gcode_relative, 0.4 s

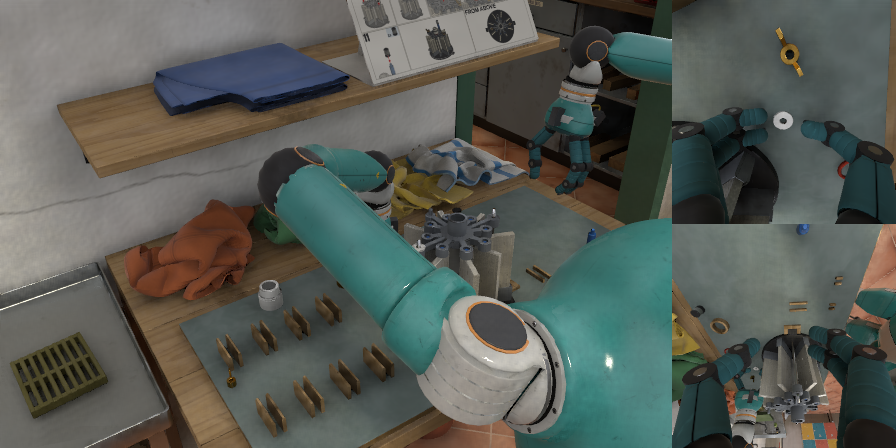R 428 -252 193, 0 26 -97, -100 0 0, 53, tips 0 -36 145, 12 35 146, -12 35 146. L 555 49 18, 0 0 -100, 93 -38 0, 32, tips 0 26 130, 12 -24 131, -12 -24 131. Base. Camera -257 574 753, 74 -41 -53, -51 -86 -6

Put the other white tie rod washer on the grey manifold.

T1 G91 G1 X0.0 Y0.0 Z0.0 A0.0 B0.0 C0.0 S53.6
T2 G91 G1 X-0.3 Y-0.4 Z-5.6
